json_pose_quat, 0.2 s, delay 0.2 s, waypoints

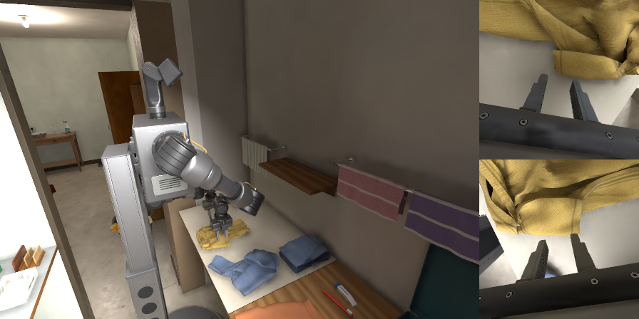R 280 63 67, -1 9 -100, 100 7 0, 35. L 298 279 68, 5 1 -100, -100 -7 -5, 35. Base. Camera 0 -971 874, 34 88 -33, 92 -38 -5
{"right": {"position": [0.280, 0.063, 0.067], "rotation": [0.034, -0.681, -0.731, -0.031], "gripper": 0.035}, "left": {"position": [0.298, 0.279, 0.068], "rotation": [0.019, -0.730, 0.683, -0.016], "gripper": 0.035}, "base": [0.000, 0.000, 0.000]}

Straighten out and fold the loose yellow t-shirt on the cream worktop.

{"right": {"position": [0.280, 0.063, 0.056], "rotation": [0.033, -0.681, -0.730, -0.032]}, "left": {"position": [0.290, 0.274, 0.058], "rotation": [0.019, -0.730, 0.683, -0.017]}, "base": [0.000, 0.000, 0.001]}
